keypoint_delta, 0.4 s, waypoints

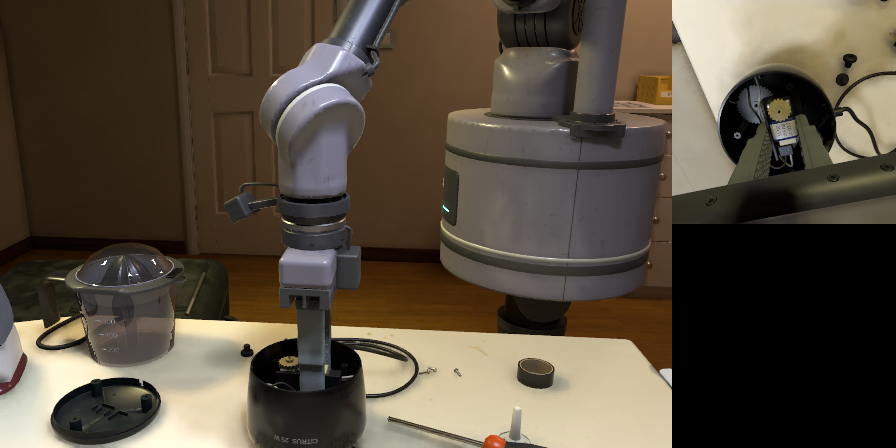R -19 321 566, 1 100 1, 13 -1 99, 29. Camera 1127, 0 27 96, 100 -1 0

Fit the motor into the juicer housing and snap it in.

R500505500498501485502500515
